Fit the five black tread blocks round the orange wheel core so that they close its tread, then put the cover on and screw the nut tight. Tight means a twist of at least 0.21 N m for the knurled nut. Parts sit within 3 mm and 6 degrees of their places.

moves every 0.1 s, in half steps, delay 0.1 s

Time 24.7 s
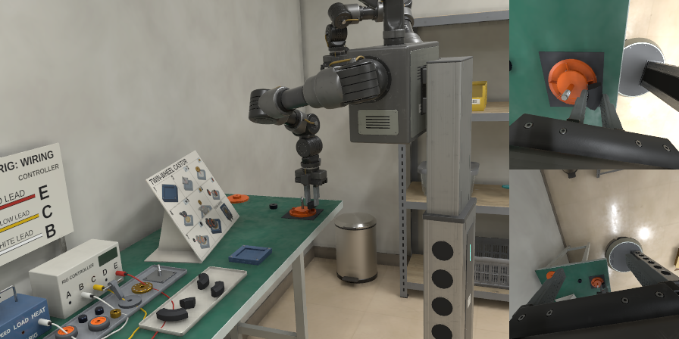C513 R578550800500600500592500462110e639478793 L536648710500600500578500438024e498550673

L500516502
L498510502
L498510502
hold
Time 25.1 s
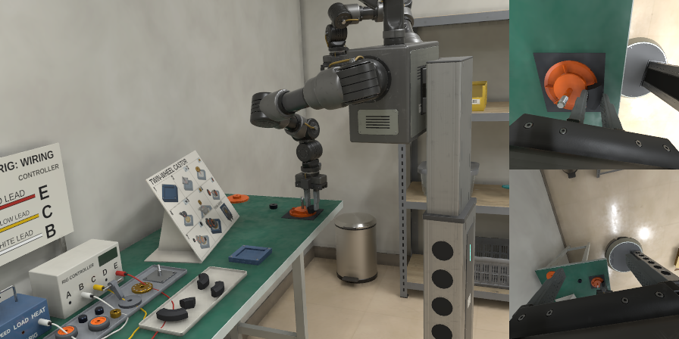C513 R578550800500600500592500462110e639478793 L536652711500600500578500438024e499553673

hold
hold
L500504498500500500515
L500504498500500500509
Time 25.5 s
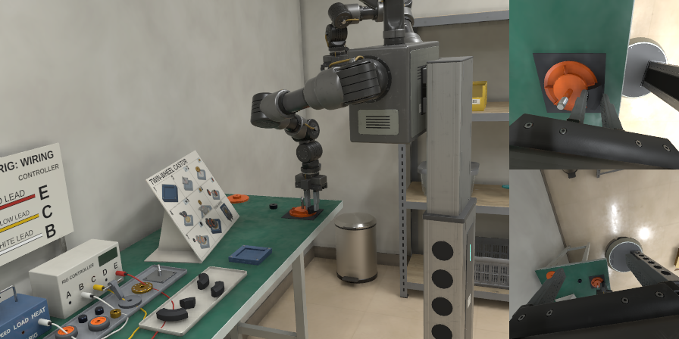C513 R578550800500600500592500462110e639478793 L535653711500600500578500438024e499553673

hold
hold
hold
hold
L500478500
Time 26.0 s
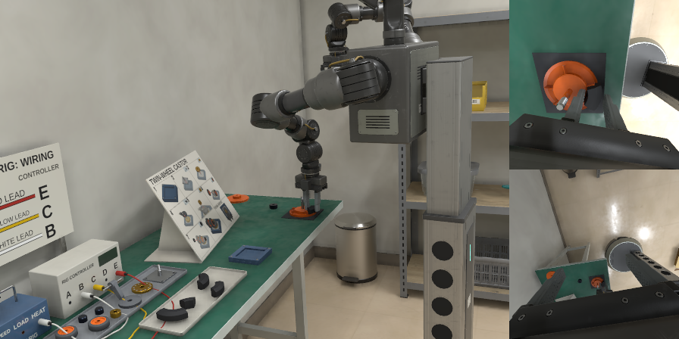C513 R578550800500600500592500462110e639478793 L535653711500600500578500438033e499553672

L498454498500502500505
L493422495500504500500
L482406483500508500500
L457418458498510500500
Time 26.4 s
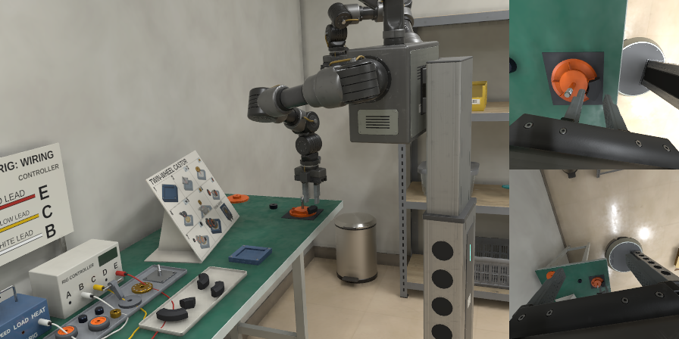C513 R578550800500600500592500462110e639478793 L535643710500600500577500436038e497548672

L435446430498512500500e432448436
L421476412498510500500
L416490406500510500500
L420500404500510498500
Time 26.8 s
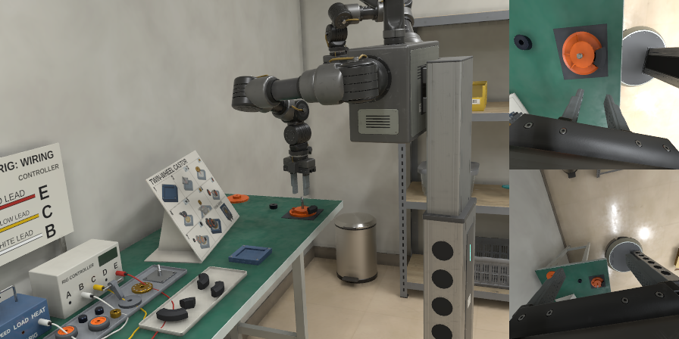C513 R578550800500600500592500462110e639478793 L523633697500600500572500431038e486538662

L423502403500510500500e437488397
L426502403500510500500
L427500401498510500500
L427498399498510500500
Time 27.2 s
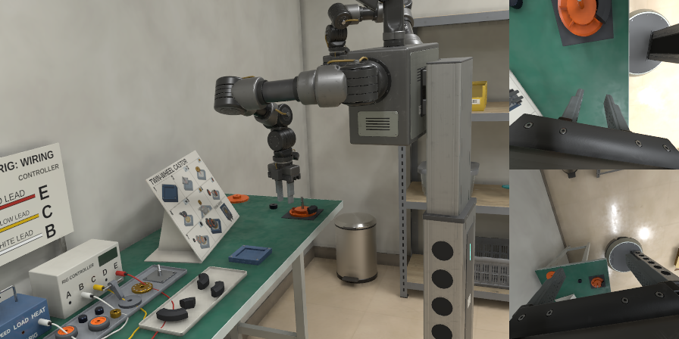C513 R578550800500600500592500462110e639479792 L508634679500600500568500426038e473536642

L429502397500510500500e466490378
L431502398500510500500
L431498398500510500500
L436498396500510500500
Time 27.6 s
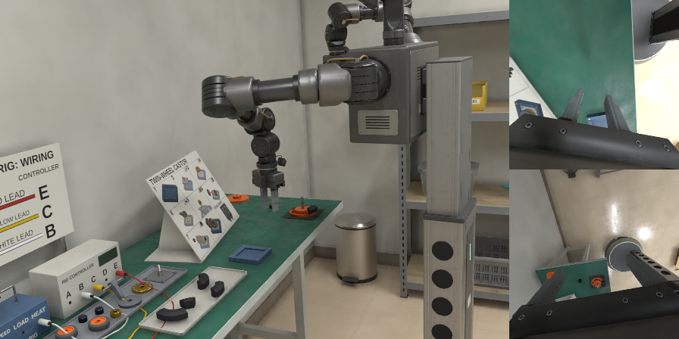C513 R578550800500600500592500462110e639478792 L495634659500600500562500422038e466534619

L438498393500510500500e498484368
L440498391498510500500
L442498391500510500500
L444500391500510500500
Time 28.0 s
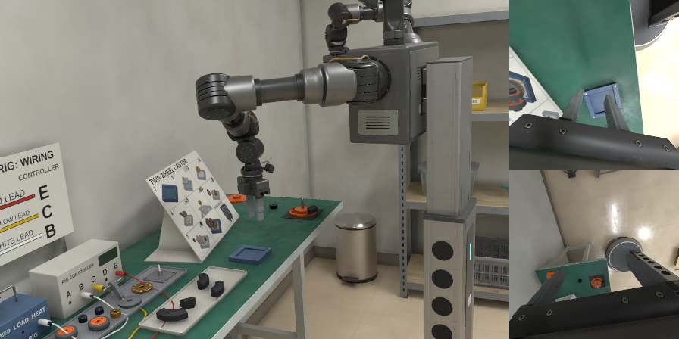C513 R578550800500600500592500462110e639478793 L483633639500600500557500418038e466532593

L443502387500510500500
Re500500500 L443502389500510502500e538506382
L445502389500510502500
L447502390498510502500
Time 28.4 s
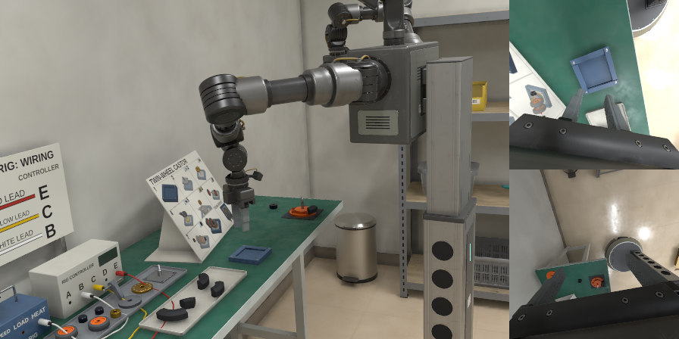C513 R578550800500600500592500462110e639478793 L472634618500600500551500414038e471531569

L447500388498510500500
L447498390500510500500
L447498390500510500500
L447500390500510500500
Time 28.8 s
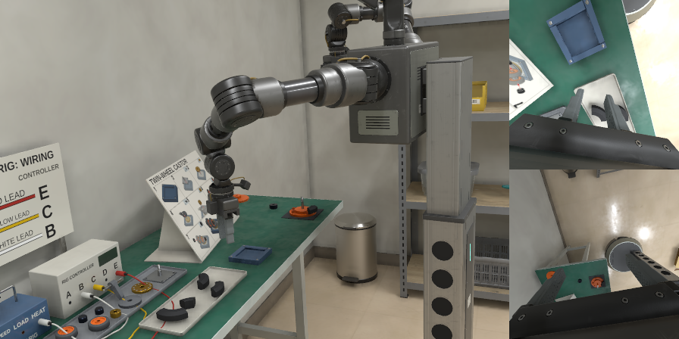C513 R578550800500600500592500462110e639478793 L462634597500600500546500411038e481532551

L447500388500510500500
L447500390500510502500
L447500388500510502500
L447500386498510502500
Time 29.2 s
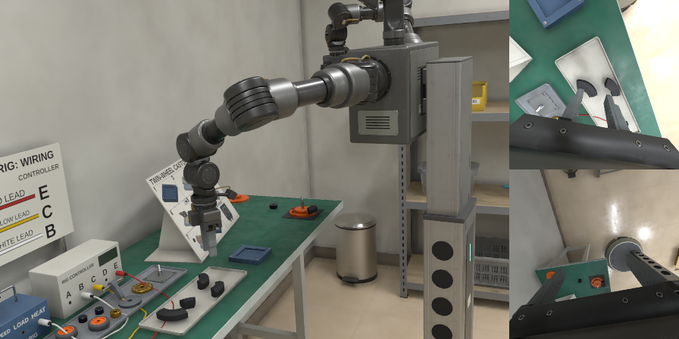C513 R578550800500600500592500462110e639478793 L452634576500600500539500408038e489532541

L447504386498510500500
L451520398500510500500
L457540413500510500500
L473552446
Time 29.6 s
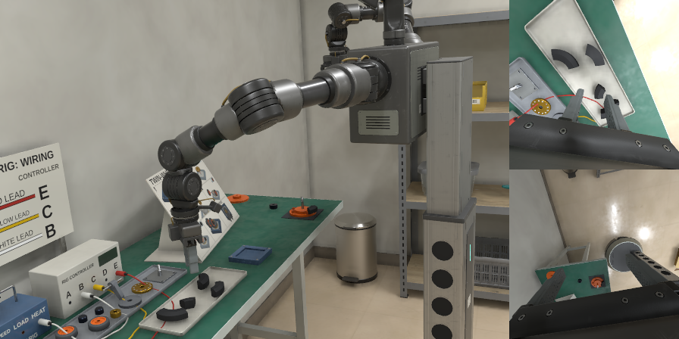C513 R578550800500600500592500462110e639478793 L442636555501600501533500406038e491533538

L487550476498504502500
L497532495
L500512502500502502500
hold
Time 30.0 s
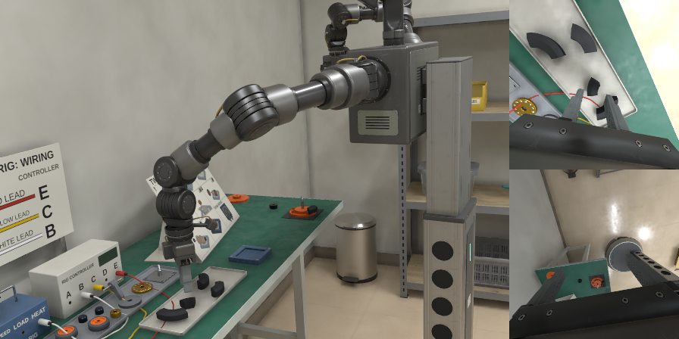C513 R578550800500600500592500462110e639478793 L440644550500600500531500405038e488537541

L502500500
hold
hold
L500514500
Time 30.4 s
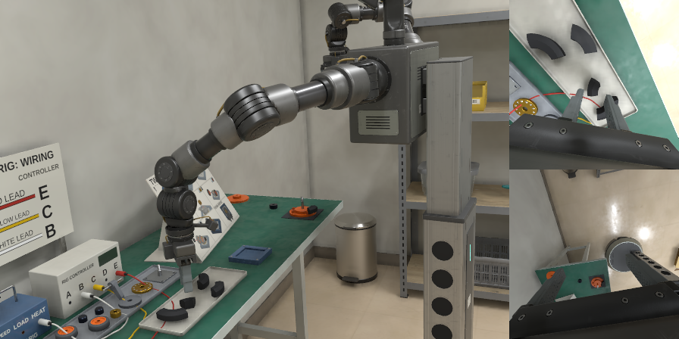C513 R578550800500600500592500462110e639478793 L440644550500600500530500405038e489537541

L502530500
L502540502
L499540504
L497534504
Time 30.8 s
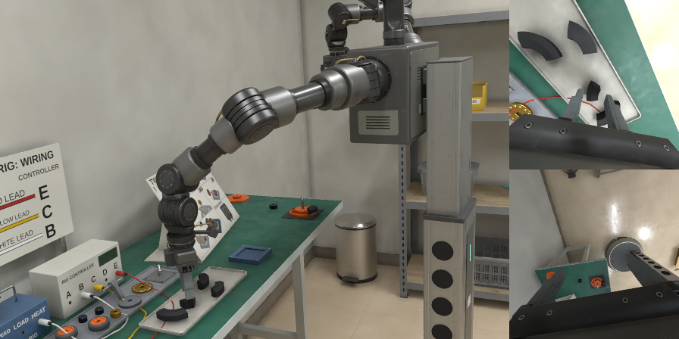C513 R578550800500600500592500462110e639478793 L440649550500600500530500405038e487539543

L500528500
L502518500
hold
hold
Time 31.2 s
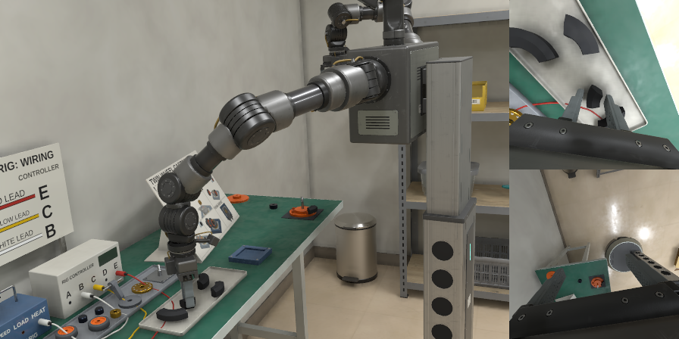C513 R578550800500600500592500462110e639478793 L440654551500600500530500405038e486542545

hold
L500500500500500500462
hold
hold
L500498500
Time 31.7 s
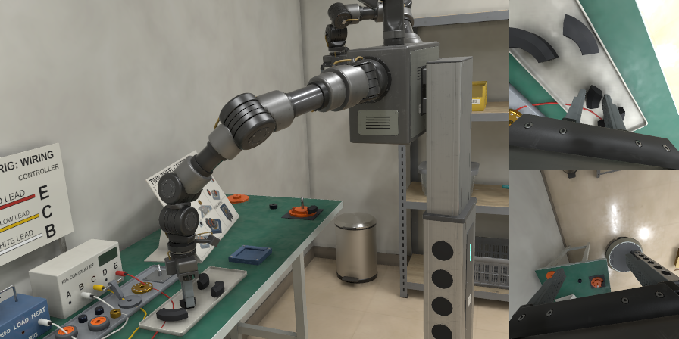C513 R578550800500600500592500462110e639478793 L440654551500600500530500405025e486542545

hold
hold
L500500500
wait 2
L500478502
L501454504500498500500
L505424511500492500500
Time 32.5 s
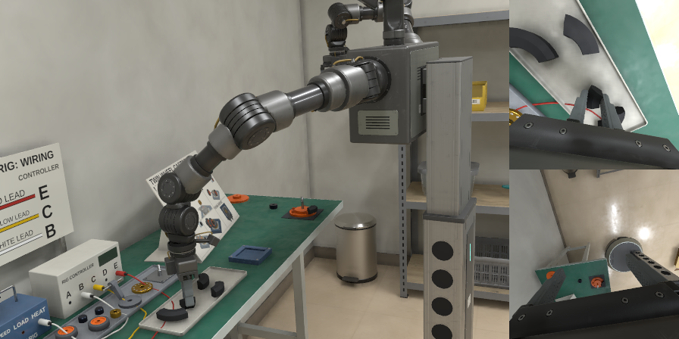C513 R578550800500600500592500462110e639478793 L440653551500600500530500405024e486542545

L511412522500484500500
L521422541500482500500
L526442558500480498500
L526468560500484498500
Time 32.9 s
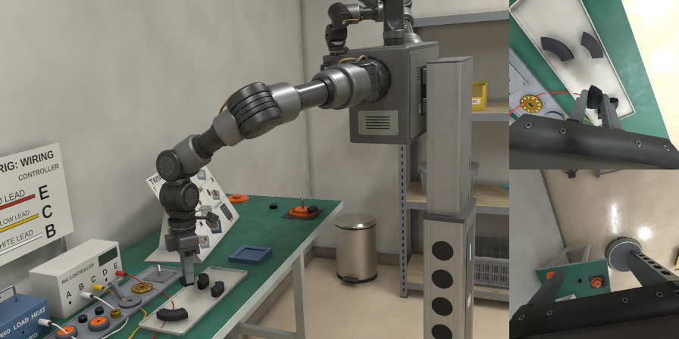C513 R578550800500600500592500462110e639478793 L442638554499600500538500408024e491535538

L520484549500488498500
L512494528
hold
hold
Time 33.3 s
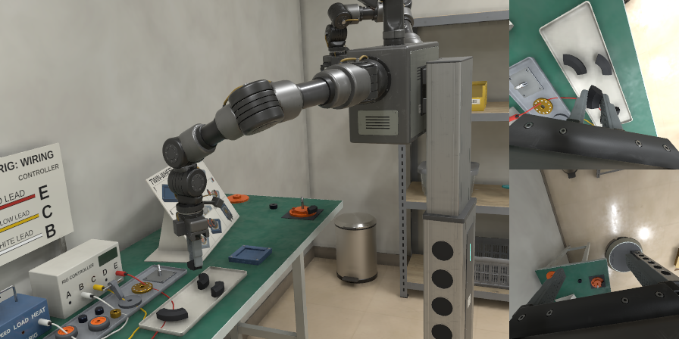C513 R578550800500600500592500462110e639478793 L446634564500600500546500411024e492534538

hold
L511500522500496500500
L522498547500492500500
L536498578498488500500
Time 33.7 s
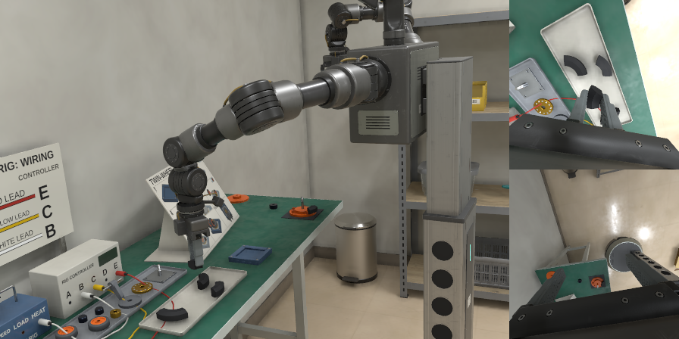C513 R578550800500600500592500462110e639478793 L446634565500600500546500411024e491534538

L544500595500484500500
L550502608500480500500
L552500610500480500500
L553498616500480498500e458502553
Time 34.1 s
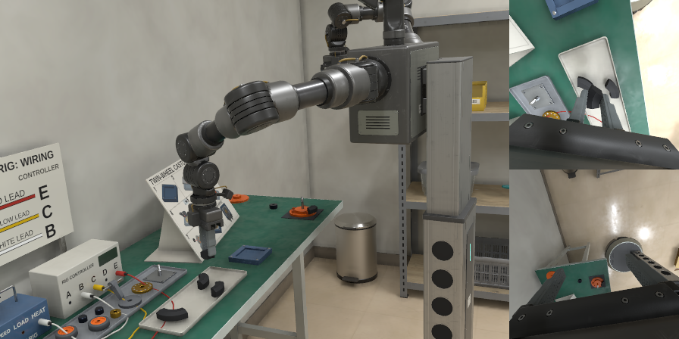C513 R578550800500600500592500462110e639478793 L454634581500600500555500416024e488535541

L552498618500480498500
L553500616500480498500
L553498614500480500500e453508580
L553496616502480500500
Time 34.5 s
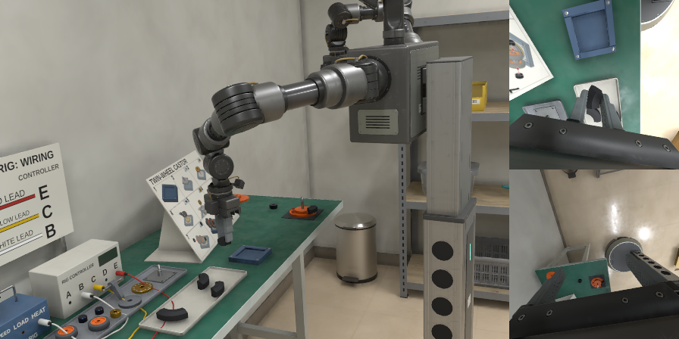C513 R578550800500600500592500462110e639478793 L464634603500600499565499424024e480536553

L553496616502480500500e454504601
L553500614500480500500
L549500612500480500500
L549504614500480498500
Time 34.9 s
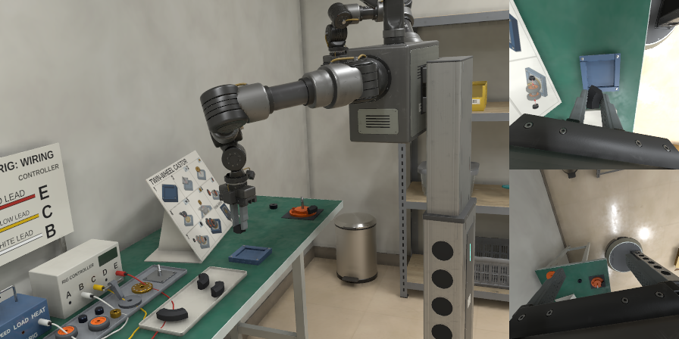C513 R578550800500600500592500462110e639478793 L474633625500600500575500434024e471537571

L551506614500480498500
L553506616500480500500e482510633
L550502618502480500500e491490642
L551500616500480500500
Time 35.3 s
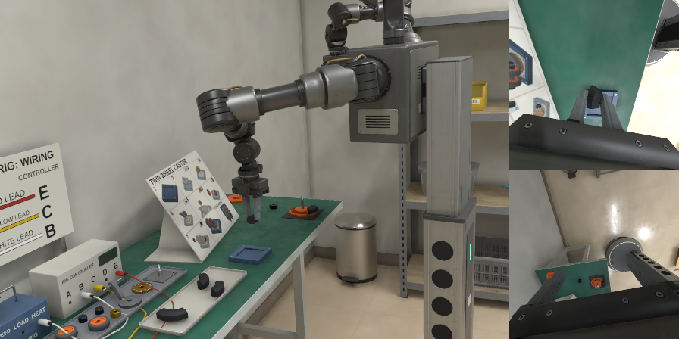C513 R578550800500600500592500462110e639478793 L483634647500600500583499444024e466541595

L553496614500478500500
L555496611500480500500e519506626
L553496610502480500500
L552496610502480500500e535484628
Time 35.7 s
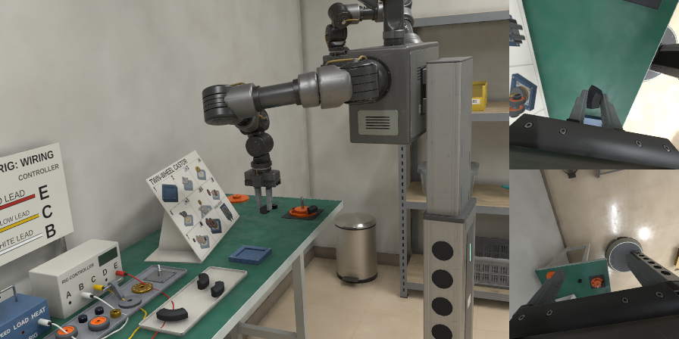C513 R578550800500600500592500462110e639478793 L493634669500600500590500456024e467540621

L553498610500480500500
L553498612500480500500
L555500613500480500500e556506609
L555500615502480500500
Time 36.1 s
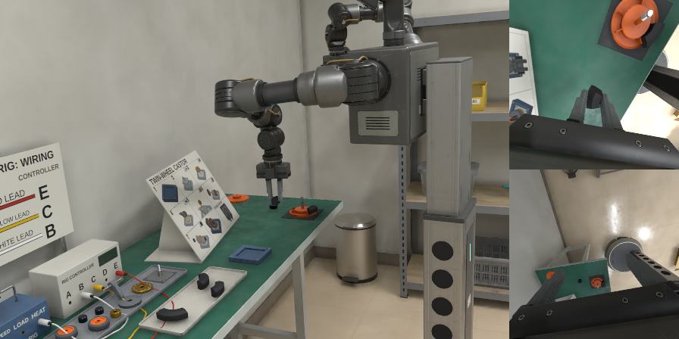C513 R578550800500600500592500462110e639479792 L503634690500600500595500468024e474539644

L553500612502480500500
L551520600500482500500
L543540587500484500500
L529554556
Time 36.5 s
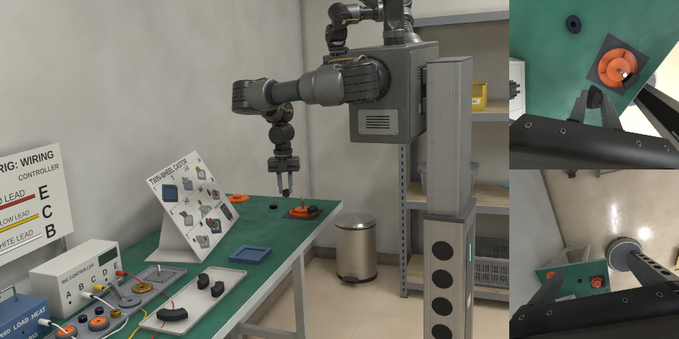C513 R578550800500600500592500462110e639478793 L513635711500600500598499481024e487541663

L510552528502496500500
L499536504
hold
L498500498
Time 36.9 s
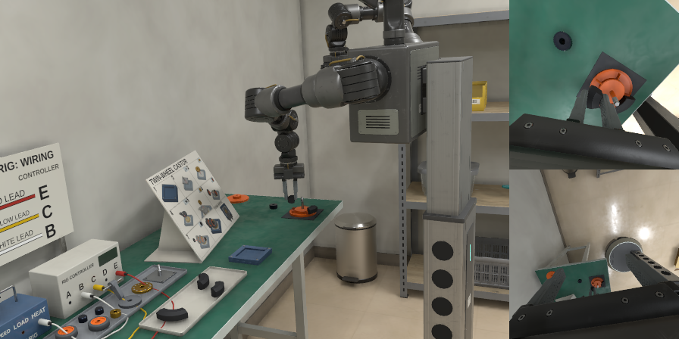C513 R578550801500600500592500462110e639478793 L517644719501600499599499486024e494548670

hold
hold
hold
hold
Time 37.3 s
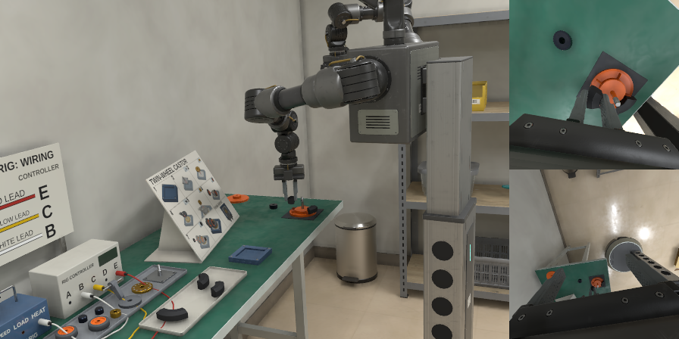C513 R578550800500600500592500462110e639478793 L517644719501600500599499485024e494549669

hold
hold
L498514502
L495530503500502502500
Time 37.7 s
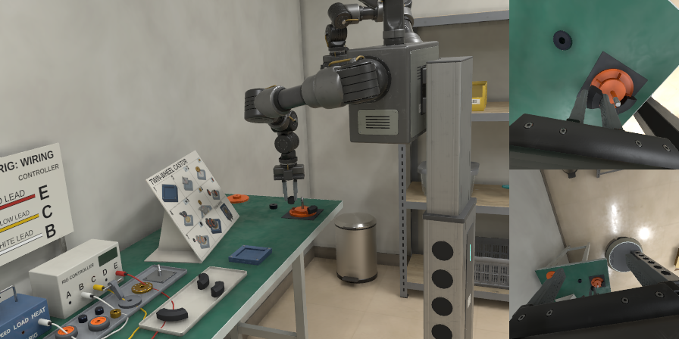C513 R578550800500600500592500462110e639478793 L517644719501600500599499485024e494549669

L496536501
L498532500e507514505
L500522500
L502516500
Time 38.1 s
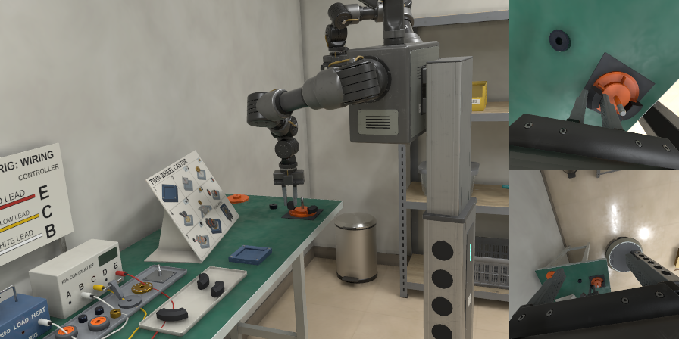C513 R578550800500600500592500462110e639478793 L516650719500600500599500484024e496552670

L502510500
L502510498
L502508500
L502504500
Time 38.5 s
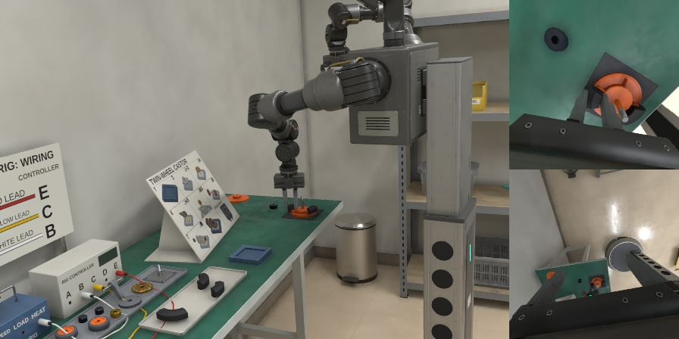C513 R578550800500600500592500462110e639479792 L516653719500600500599500484024e497553671

hold
hold
L500502500500500500514
L500502500500500500509
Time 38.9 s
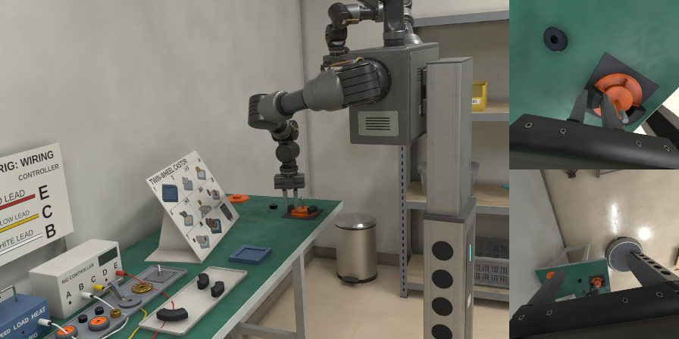C513 R578550800500600500592500462110e639479792 L516653719500600500599500484024e497554671

hold
hold
hold
hold
L498478500
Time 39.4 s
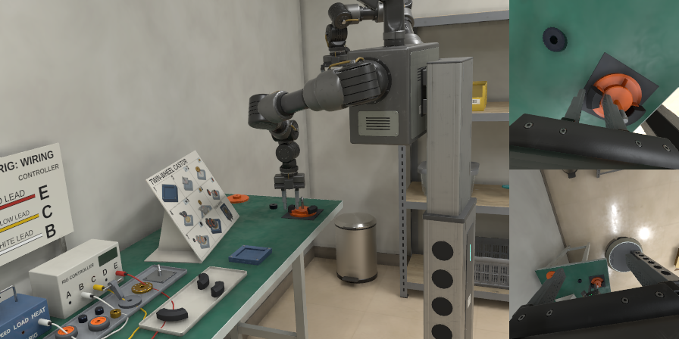C513 R578550800500600500592500462110e639479792 L517653719500600500599500484033e497554671

L496452497500502500505
L493418491500512500500
L487408476500520500500
L475422446500526500500e447434456
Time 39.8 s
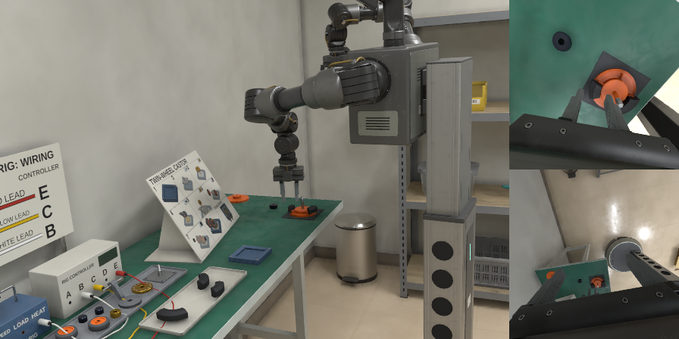C513 R578550801500600500592500462110e639479792 L516643719500600500598500480038e494549670

L463452414500528500500
L452480392498528498500
L447492384498526498500
L448498382498524500500
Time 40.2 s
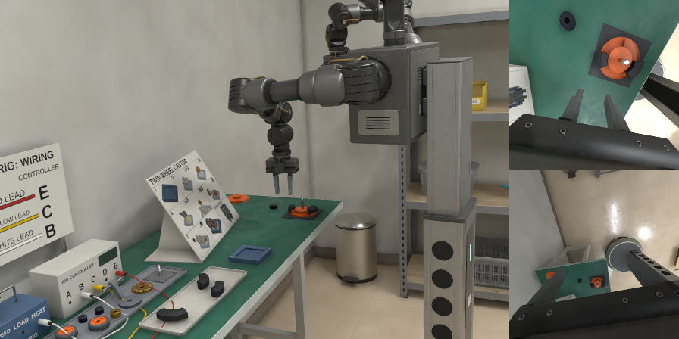C513 R578550800500600500592500462110e639479792 L509634703500600500593500463038e483539658

L450500382500524500500e444484393
L447500384500524500500
L445500383500524500500
L446502382498524500500
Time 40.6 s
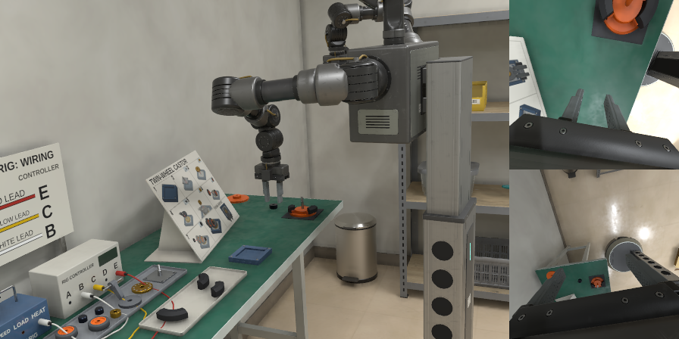C513 R578550800500600500592500462110e639478793 L499634680500600500586500449038e472536638

L446500382498526500500
L445502383498524500500e478484378
L447502384500524500500
L449500386500524500500
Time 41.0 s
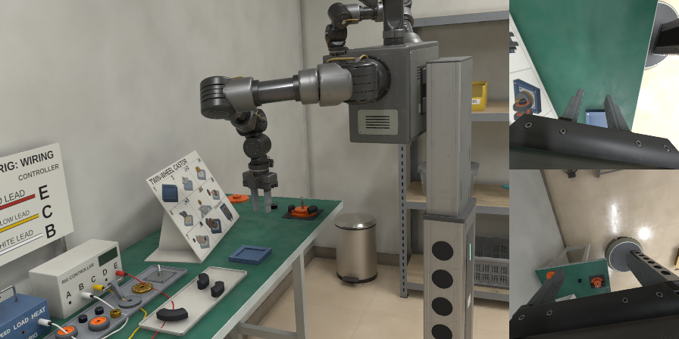C513 R578550800500600500592500462110e639478793 L488634658500600500576500435038e466534614

L449498386500524500500
L448498390500524500500
L446502392500524500500e520488384
L446502392498524500500
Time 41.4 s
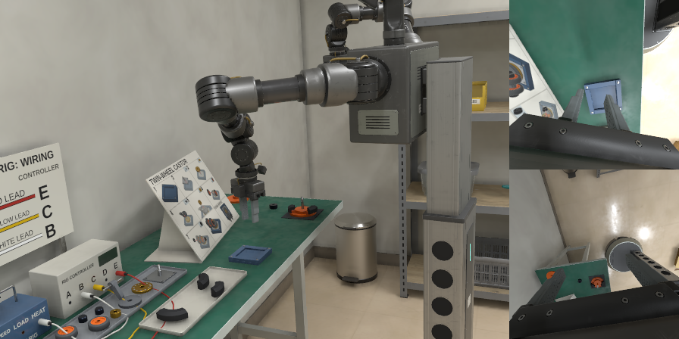C513 R578550800500600500592500462110e639478793 L479634637500600500565500424038e466532589

L447500390498524500500e536504384
L447498386500526500500
L446500382500526500500
L448500382500524502500
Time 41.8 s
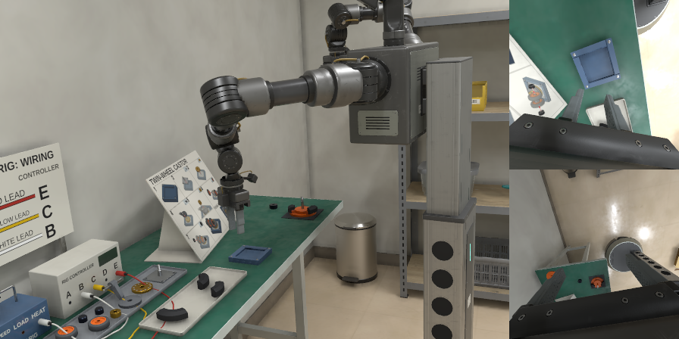C513 R578550800500600500592500462110e639479792 L469634616501600500551500414038e472532567

L449500384500524502500
L449498388500524500500
L447496388500524500500
L447496388500524500500
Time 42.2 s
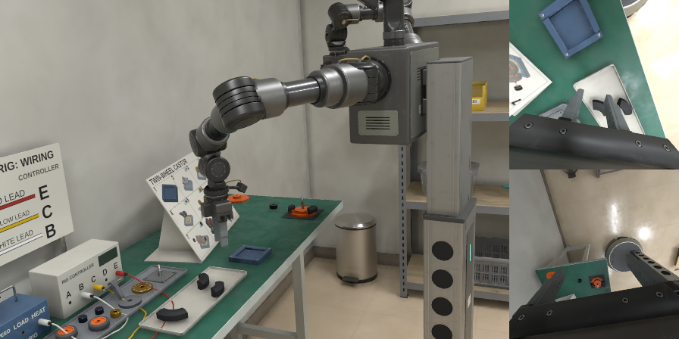C513 R578550800500600500592500462110e639478792 L459634593500600500537500407038e482532549

L447498384500526502500
L447500386500526502500
L447502384498524502500
L445500387498524500500
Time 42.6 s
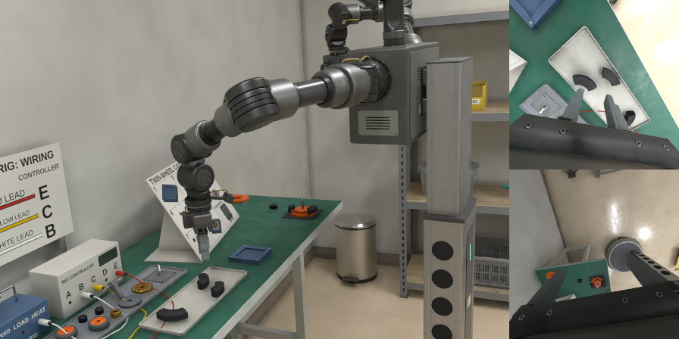C513 R578550800500600500592500462110e639479792 L448634571500600501522501402038e489533540

L445500385498524500500
L445500387500526500500
L449504388500526502500
L456520397498526502500
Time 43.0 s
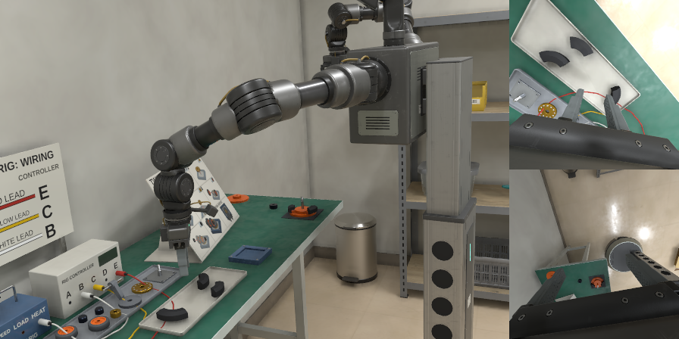C513 R578550800500600500592500462110e639479792 L438634550501600501506501400038e490534539

L462538412498524502500
L475552446498520500500
L487552474500512500500
L497534495500506502500
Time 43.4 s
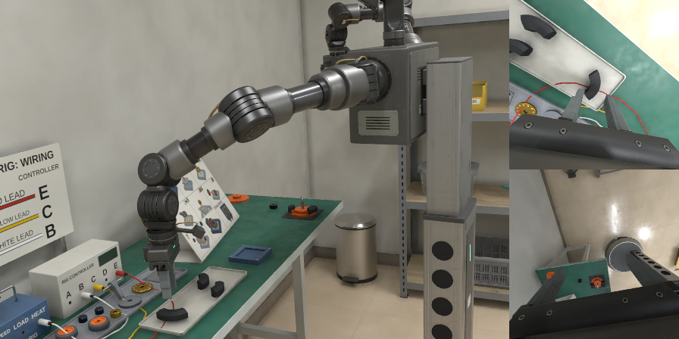C513 R578550800500600500592500462110e639479792 L432641535501600500491500400038e485538545

hold
hold
hold
hold
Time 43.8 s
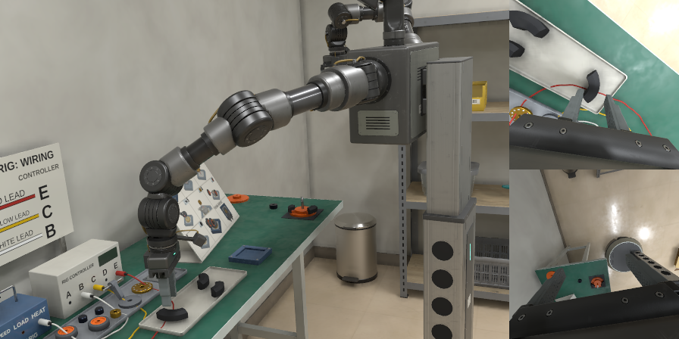C513 R578550800500600500592500462110e639478792 L432644535500600500490500401038e485541546

hold
L500516502
L502530502500502498500
L502540502
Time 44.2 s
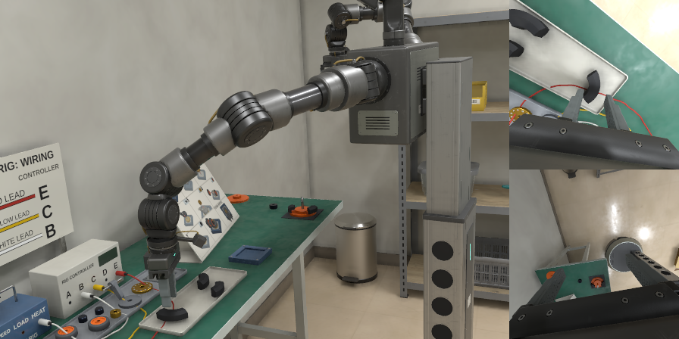C513 R578550800500600500592500462110e639478792 L432645535500600500490500401038e485541547

L498538500
L498534502
L500528500
L500518500
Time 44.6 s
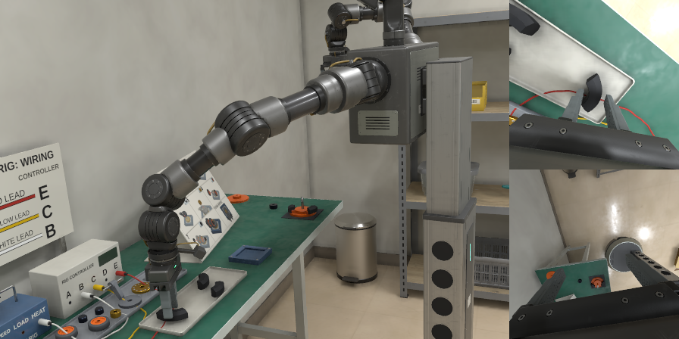C513 R578550800500600500592500462110e639478792 L432653535501600500489500401038e483547551

hold
L500500500
hold
hold
hold
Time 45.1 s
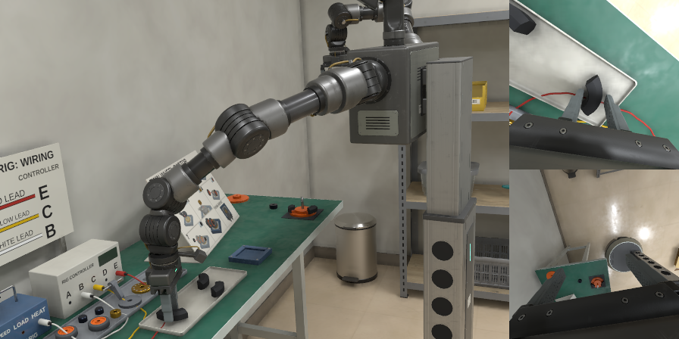C513 R578550800500600500592500462110e639478792 L432654535500600500489500401038e482549552

L500500500500500500462
hold
hold
hold
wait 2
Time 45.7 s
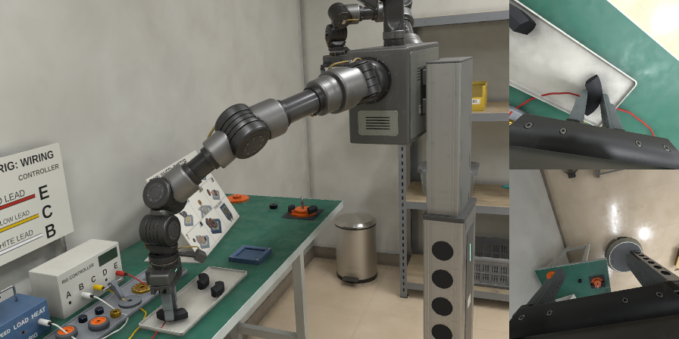C513 R578550800500600500592500462110e639478792 L432654535501600500489500401024e482549552

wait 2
L500480500
L500456500
L503426506500502502500
L509412519500504500500
L521420541500506500500
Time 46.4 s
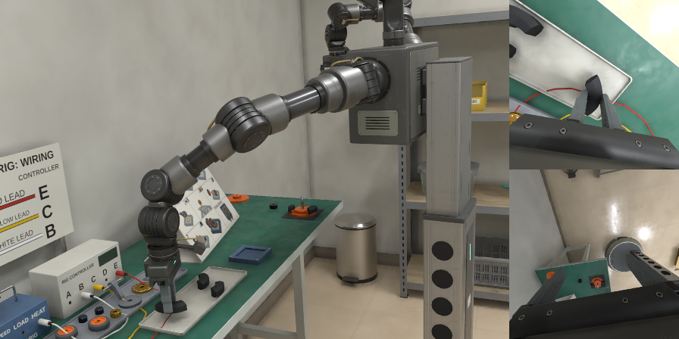C513 R578550800500600500592500462110e639478792 L431647535500600500489500401024e484543548

L531442557500506498500
L533468555500506498500
L526482544500504498500
L515492526
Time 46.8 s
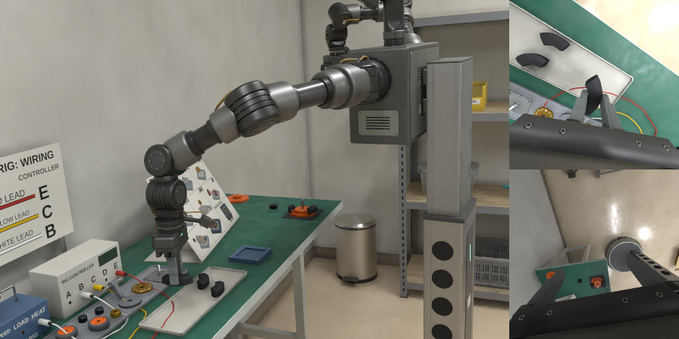C513 R578550800500600500592500462110e639478792 L436635544500600500485500401024e490535540

hold
hold
hold
L511500520500502500500
